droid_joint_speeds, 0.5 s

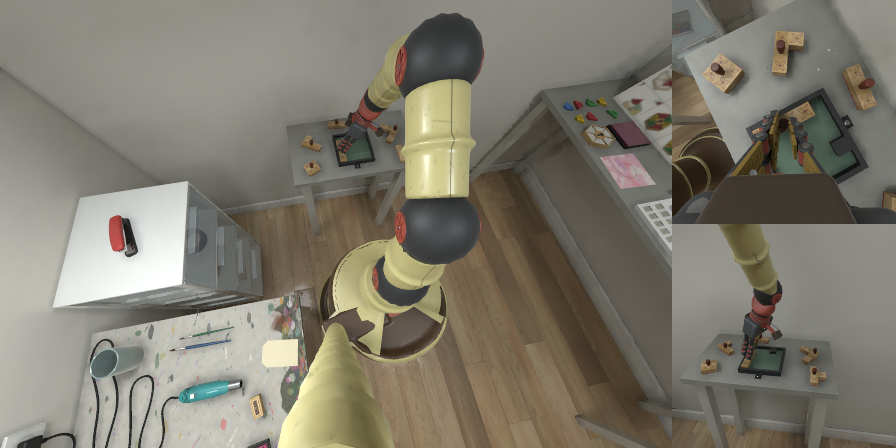R joints 21 12 41 88 36 38 -101, 610 -112 54, 24 29 -93, 79 -62 1, 14. Torso joints 152. Camera 28 167 818, 33 -14 -93, -39 -92 0

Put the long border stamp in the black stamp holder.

[0.00, 0.00, 0.00, 0.00, 0.00, 0.00, 0.00, 0.78, 0.000]
